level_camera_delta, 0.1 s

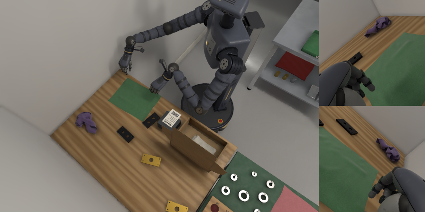R -292 1280 923, -3 99 -15, -47 -15 -87, 15, tips 15 26 124, 15 68 126, 6 44 74, -10 40 66, -22 39 59. L -94 1279 761, -20 98 -2, 79 17 59, 18, tips 15 -24 124, 16 -69 125, 7 -44 74, -10 -40 66, -22 -39 59. Base. Camera 1386, -4 89 44, 100 5 0

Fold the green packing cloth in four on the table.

R500500499500502500501t500499500i500501500m500500500r500500500l500500500 L498500499500501500502t500502500i500498500m500500500r500500499l500500500 B500500500
